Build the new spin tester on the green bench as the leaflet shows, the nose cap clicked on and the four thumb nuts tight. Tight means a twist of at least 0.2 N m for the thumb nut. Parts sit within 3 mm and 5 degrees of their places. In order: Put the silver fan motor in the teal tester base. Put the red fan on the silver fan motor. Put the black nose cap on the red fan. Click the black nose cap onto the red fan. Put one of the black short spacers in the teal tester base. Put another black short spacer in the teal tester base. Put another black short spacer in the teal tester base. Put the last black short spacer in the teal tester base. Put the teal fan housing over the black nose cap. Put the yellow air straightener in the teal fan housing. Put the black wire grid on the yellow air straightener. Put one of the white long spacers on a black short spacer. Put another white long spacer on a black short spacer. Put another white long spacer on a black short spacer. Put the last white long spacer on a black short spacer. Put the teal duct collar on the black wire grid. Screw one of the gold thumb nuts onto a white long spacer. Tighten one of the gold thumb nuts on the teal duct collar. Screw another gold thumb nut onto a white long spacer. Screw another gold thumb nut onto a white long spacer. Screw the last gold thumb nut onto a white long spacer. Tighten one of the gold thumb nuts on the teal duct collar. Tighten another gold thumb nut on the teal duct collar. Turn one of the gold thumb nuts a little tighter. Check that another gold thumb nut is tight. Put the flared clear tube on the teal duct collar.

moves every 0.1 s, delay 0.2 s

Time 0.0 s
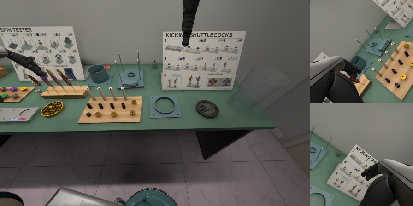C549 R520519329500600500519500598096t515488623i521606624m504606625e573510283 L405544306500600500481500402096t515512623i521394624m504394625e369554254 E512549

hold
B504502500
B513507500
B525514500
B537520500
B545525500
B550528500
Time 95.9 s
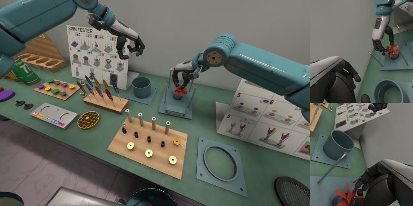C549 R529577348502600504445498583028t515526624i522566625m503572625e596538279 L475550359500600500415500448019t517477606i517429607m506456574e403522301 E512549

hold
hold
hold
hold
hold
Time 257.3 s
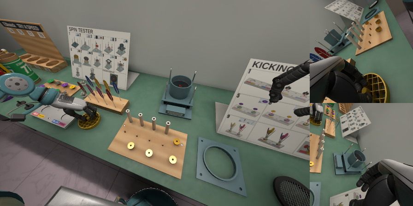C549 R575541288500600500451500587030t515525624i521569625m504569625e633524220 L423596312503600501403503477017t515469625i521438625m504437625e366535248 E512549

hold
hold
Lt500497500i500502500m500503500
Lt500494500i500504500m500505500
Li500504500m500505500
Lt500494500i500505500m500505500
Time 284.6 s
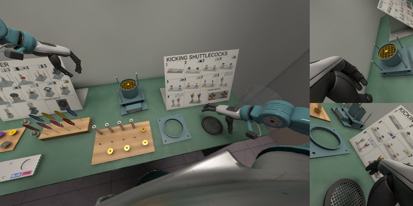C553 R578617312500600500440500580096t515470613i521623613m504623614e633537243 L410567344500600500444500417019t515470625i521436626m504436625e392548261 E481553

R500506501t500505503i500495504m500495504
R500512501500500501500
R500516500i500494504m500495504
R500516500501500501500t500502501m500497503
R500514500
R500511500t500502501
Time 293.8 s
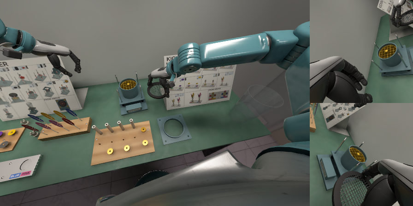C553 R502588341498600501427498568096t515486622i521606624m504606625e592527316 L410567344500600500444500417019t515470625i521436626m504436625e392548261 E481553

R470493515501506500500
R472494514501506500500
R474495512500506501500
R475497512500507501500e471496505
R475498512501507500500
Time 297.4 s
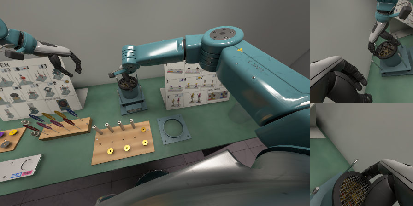C553 R461596361496600500455498589096t515486622i521606624m504606625e544533324 L410568344500600500444500417019t515470625i521436626m504436625e392548261 E481553

R500501500
R500502500
R500502500
R500502500
R500502500
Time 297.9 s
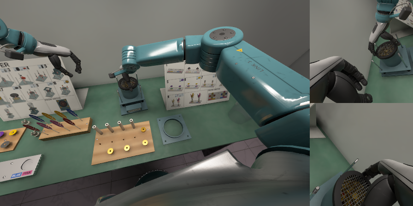C553 R461597361496600500455498589096t515486622i520606624m504606625e544533324 L410568344500600500444500417019t515470625i521436626m504436625e392548261 E481553

R500502500
R500502500i500496502
R500502499
hold
R500502500
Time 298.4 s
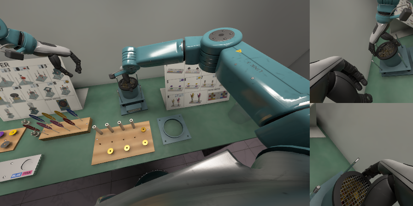C553 R461597361496600500455498589096t515486622i521606624m504606625e544534324 L410568344500600500444500417019t515470625i521436626m504436625e392548261 E481553

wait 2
Rt500505501i500496501m500498500
Rt500502500i500499500m500499500
Rt500499500i500501500m500501500
Rt500498500i500501500m500501500
Rt500498500i500502499m500502499
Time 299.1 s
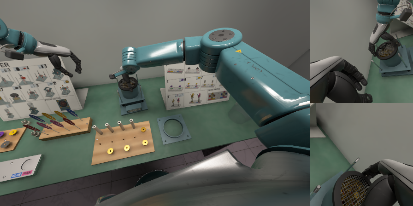C553 R461597361496600500455498589096t515486622i521607623m504607625e544534324 L410568344500600500444500417019t515470625i521436626m504436625e392548262 E481553

Rt500498499i500502498m500503498
Rt500496498i500509495m500506497
R500500500t500490494i500513492m500509495
Rt500494496i500515490m500506497
Rt500498498i500507495m500502499
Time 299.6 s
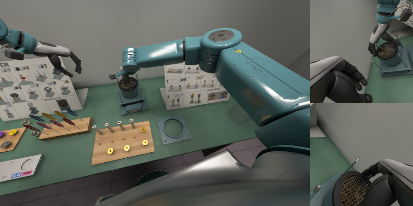C553 R461598361496600500455498589096t515480620i521611622m504612622e544534324 L410568344500600500444500417019t515470625i521436626m504436625e392548261 E481553

Rt502502500i500497500
Rt502502501i500494503m500499500
hold
R500499500t500501501
Rt500501500
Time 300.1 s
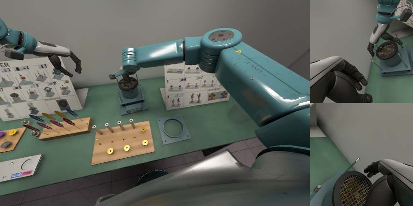C553 R461598361496600500455498589096t517477617i521616618m504615620e544534324 L410568344500600500444500417019t515470625i521436626m504436625e392548261 E481553

hold
Rt499500500
hold
Rt499500500
hold
R500496500
R500491500
R500487500
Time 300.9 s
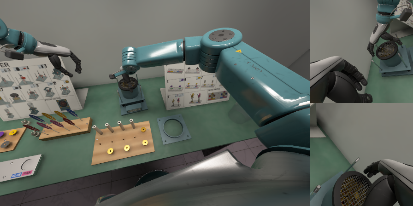C553 R461597361496600500455498589096t516479618i521615619m504615620e544534324 L410568344500600500444500417019t515470625i521436626m504436625e392548261 E481553

R499486500
R499489500
hold
hold
hold
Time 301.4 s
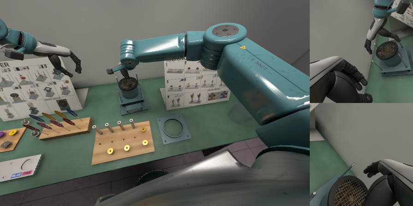C553 R460592361496600500455498589096t515479618i521615619m504615620e544531324 L410568344500600500444500417019t515470625i521436626m504436625e392548261 E481553

R500492500t500505503i500494504m500495504
R501484498t500510505i500489506m500489505
R502478494500499500500t500510505i500487505m500487504e506485500
R504479486500497500500t500511504i500486503m500488502
R509487471500494499500t500509502m500490501
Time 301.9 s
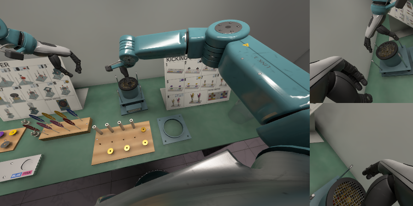C553 R461587360496600500455498589096t515485621i521607623m504608624e545530324 L410568344500600500444500417019t515470625i521436626m504436625e392548261 E481553

R512495456500492499500t500508501i500490500m500488500
R513501449500491499500i500488500m500488500e519492500
R512505448500490499500t500505500i500488500m500488500
R510509450499490498500t500509500i500488500m500488500
R509514451499491498500t500512500i500488500m500488500e504502501
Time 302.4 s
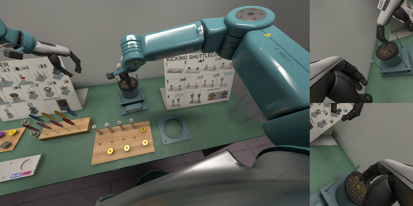C553 R466583341497600501444497583076t515497624i521587625m504589625e553524324 L410567344500600500444500417019t515470625i521436626m504436625e391548261 E481553

R507516452499491498500t500511500i500488500m500488500
R505518453500491499500t500511500i501495500m500495500
R504518457500492499500t500511500i501495500m500495500
R504518463499493499500t500511500i500497500m500496500e490508500
R503521475499495499500t500500499i500498500m500499500
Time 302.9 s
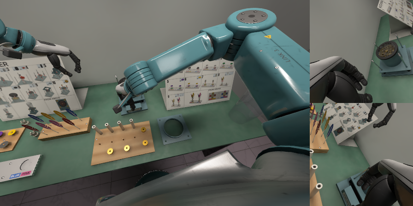C553 R470590316499600501431498572044t515514625i521572625m504573625e555525324 L410567344500600500444500417019t515470625i521436626m504436625e392548261 E481553

R501522486t500503499i500496499m500497499
R501520494t500504500i500499500m500499500
R500515498t500504500
R500509500t500500501
Rt500503500i500498500m500499500
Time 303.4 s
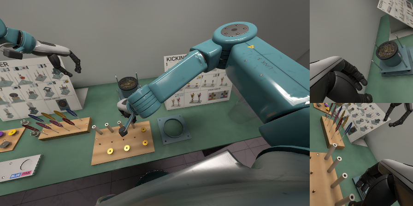C553 R472600306500600500427500568032t515522624i521568625m504569625e551531325 L410567344500600500444500417019t515470625i521436626m504436625e392548261 E481553

Rt500502500i500501500m500500499
Rm500501500
Rm500501500
R500502500
R499507501500499499500
R499510501
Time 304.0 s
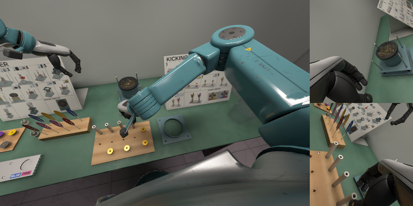C553 R472602306500600500427500568031t516524624i521569625m504570625e551533325 L410567344500600500444500417019t515470625i521436626m504436625e392548261 E481553

R499509501
R500508500
R500508500e498503499
R500507500
hold
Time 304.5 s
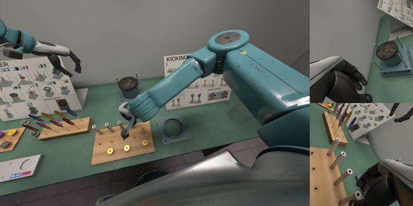C553 R471606306501600500426500568031t516524624i521569625m504570625e550536325 L410567344500600500444500417019t515470625i521436626m504436625e392548261 E481553

hold
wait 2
Rt500505500i500495500m500495500
hold
Ri500495500m500495500
Rt499504500i500495500m500495500
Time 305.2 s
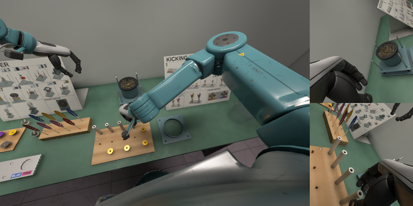C553 R471608307501600500426500568029t516525624i521568625m504569625e550537325 L410567344500600500444500417019t515470625i521436626m504436625e392548261 E481553

Rt499504500i500495500m500495500
Rt500504500i500495500m500495500
Rt500504500i500494500m500495500
Rt500504500i500494500m500495500
Rt500504500i500494500m500495500
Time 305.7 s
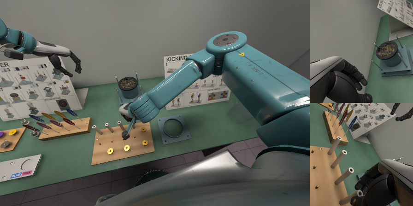C553 R471608307501600500426500568013t515532624i521560626m504560625e550537325 L410567344500600500444500417019t515470625i521436626m504436625e392548261 E481553

Rt500501500i500498500m500499500
Rt500506498i499497498m500499499
Rt501510497i499495497m500498498
Rt501509497
Rt501505498i500497499m500498499
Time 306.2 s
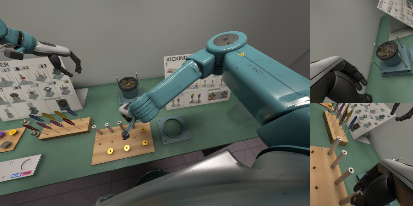C553 R471608307501600500426500568008t515533625i521555626m504557626e550537325 L410567344500600500444500417019t515470625i521436626m504436625e392548261 E481553

hold
hold
Rt500505499
R500499500
R500496500
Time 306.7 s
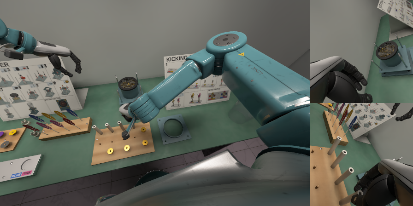C553 R471608307501600500426500568007t515534624i521556625m504557625e550537325 L410567344500600500444500417019t515470625i521436626m504436625e392548261 E481553

R500492500
R500489500
R500488500
R500485500
R500481500
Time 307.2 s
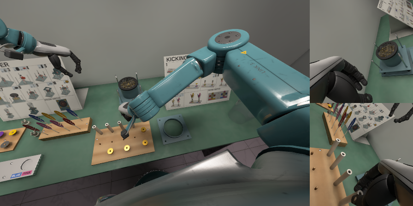C553 R471606307501600500426500568007t515534624i521556625m504557625e550535325 L410567344500600500444500417019t515470625i521436626m504436625e392548261 E481553

R500476500e502481499
R500472500
R500468500
R501467501
R502468507
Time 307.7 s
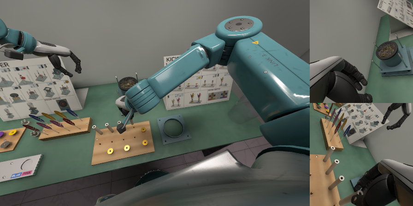C553 R471594307500600500426500568007t515534624i521555625m504557625e552527325 L410567344500600500444500417019t515470625i521436626m504436625e392548261 E481553

R504471513
R506473523e520483497
R509475531
R510476535 L500500500
R510477535
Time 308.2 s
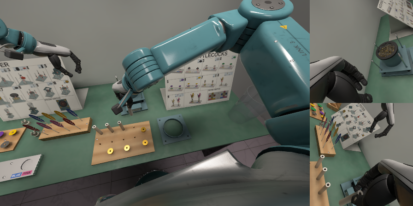C553 R473578312501600500426500568007t515534624i521555625m504557625e558517323 L410567344500600500444500417019t515470625i521436626m504436625e392548261 E481553

R509481535t500506498i500496499
R508485534t500507498
R506490533m500497499e509498498
R505494532t501507498i499495498
R504498531501501501500
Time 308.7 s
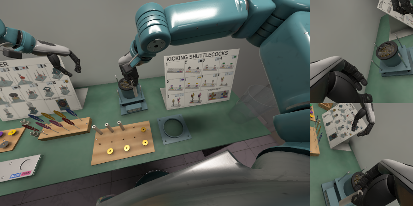C553 R478566330501600500426501567007t515535624i521555626m504557625e569515322 L410567344500600500444500417019t515470625i521436626m504436625e392548261 E481553

R504501530
R502500527
R501500521t501505499i500497499m501498499
R500503513
R501506507
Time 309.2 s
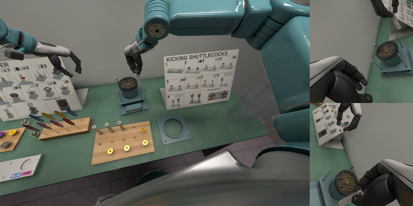C553 R479566347500600500427500568006t515535624i521555625m504557625e570517322 L410568344500600500444500417019t515470625i521436626m504436625e392548261 E481553

R501508503
R500508501
hold
R500502499
Rt501506498
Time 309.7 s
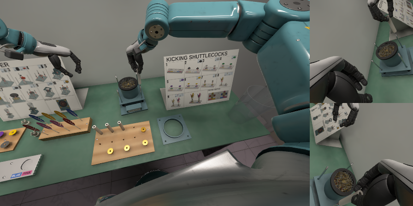C553 R480568351500600501427499568007t515534624i521555625m504557625e570519323 L410568344500600500444500417019t515470625i521436626m504436625e392548261 E481553

hold
hold
R499501500501500500500
R498503500502500500500
R499504500
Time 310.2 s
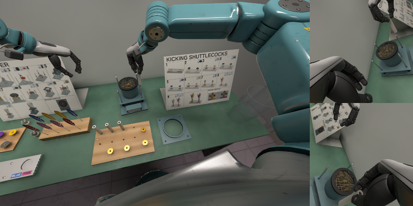C553 R480569350500600501427499568007t515534624i521555625m504557625e570519323 L410568344500600500444500417019t515470625i521436626m504436625e392548261 E481553

R500504501
R500503501
R500503500
R500503500
R500504500
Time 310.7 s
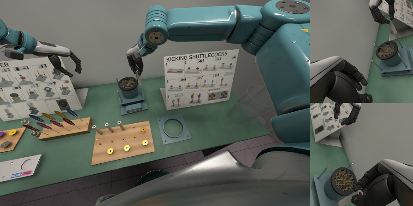C553 R479571351500600502427498568007t515534624i521555625m504557625e570520323 L410568344500600500444500417019t515470625i521436626m504436625e392548261 E481553

R500505500e500499500
R500506500
R500506500
R500505500
Rt502506499m500497499
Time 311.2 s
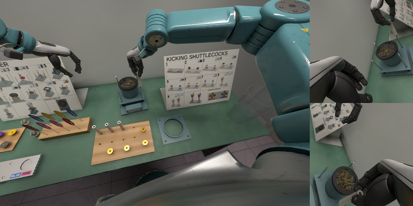C553 R479573350500600502427498568007t515534624i521555625m504557625e570520323 L410567344500600500444500417019t515470625i521436626m504436625e392548261 E481553

R500501500
hold
Rt501507498
hold
R500502500501504500500
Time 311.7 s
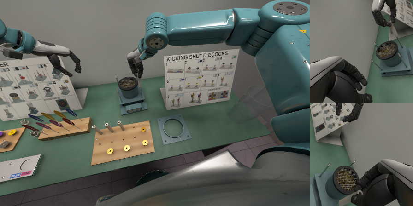C553 R479574350500600502427498568007t516534624i521555625m504557625e570521323 L410567344500600500444500417019t515470625i521436626m504436625e392548261 E481553

R500505500501511500500
R499509500500516500500
R499512500500519500500
R500513500500519500500
R500514501500519500500e485502502
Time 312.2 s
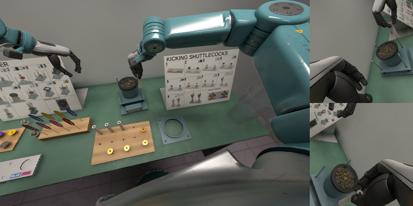C553 R479576350500600503437498577007t516535624i521556625m504557625e568521323 L410567344500600500444500417019t515470625i521436626m504436625e392548261 E481553

R500515501500518500500
R500515501500518500500
R500516500500519500500t499506498m500497498
R499516500500519500500
R499516500500518499500
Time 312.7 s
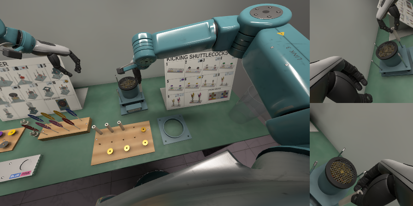C553 R479583351501600503467498594006t516535624i521556625m504557625e560523324 L410567344500600500444500417019t515470625i521436626m504436625e392548261 E481553

R500515500500518499500e480506499
R500514500500519500500
R500513500501519500500t501507498i499496499
R500513500500514500500
R500510500500507500500i500495498
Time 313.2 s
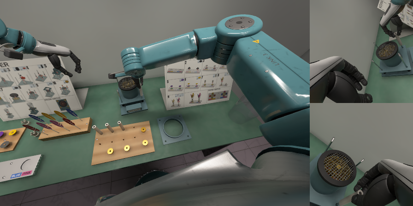C553 R479592351502600502501498600007t515535624i521555625m504557625e550528324 L410567344500600500444500417019t515470625i521436626m504436625e392548261 E481553

R501508500i500495498
R500506500
R500504500
R500502500
hold
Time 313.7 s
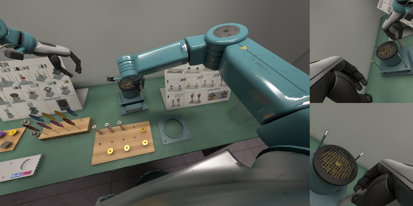C553 R479597351502600502514498599006t515535624i521555625m504557625e546532324 L410568344500600500444500417019t515470625i521436626m504436625e392548261 E481553

hold
Rt500505499i499497499m500498499
Rt500502500i500499500m500499500
Rt500499500i500501500m500501500
Rt500499500i500501500m500501500
Rt500498500i500502500m500502500
Rt500498500i500503500m500503500
Rt500495500i500507500m500506500
Rt500494500i500509500m500508500
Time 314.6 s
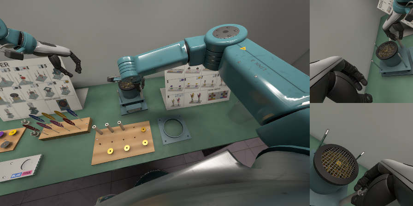C553 R479598351502600502514498599010t515533624i521557626m504558625e546532324 L410568344500600500444500417019t515470625i521436626m504436625e392548261 E481553

hold
hold
hold
hold
hold
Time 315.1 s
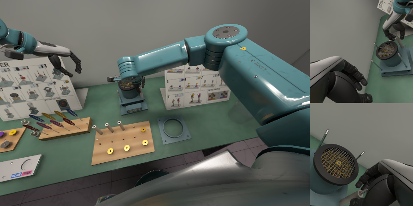C553 R479598351502600502514498599026t515526624i521567626m504567625e546532324 L410568344500600500444500417019t515470625i521436626m504436625e392548261 E481553

hold
R500493500
R500484499
R500475499e502484499
R499470499500499500500
R497472494500497500500
R495480486499493500500
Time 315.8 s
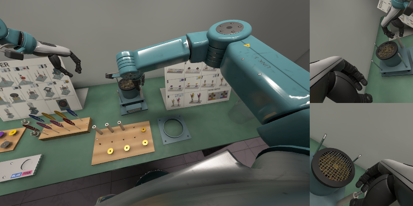C553 R479592351502600502514498599026t515526624i521567626m504567625e546529324 L410568344500600500444500417019t515470625i521436626m504436625e392548261 E481553

R490490476499488500500
R487497468500485500500
R485501463500483500500e495496499
R483503462499482500500
R483506463499482500500
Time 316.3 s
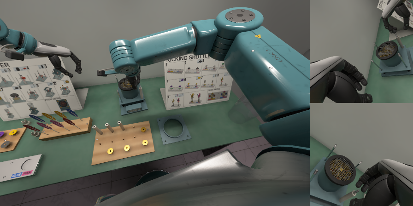C553 R475583341501600502498498600026t515526624i521567626m504567625e547524324 L410568344500600500444500417019t515470625i521436626m504436625e392549261 E481553

R483508464499483500500
R484510465499484500500
R483512465499483501500e487504498
R484514466499483501500
R484514467499484500500
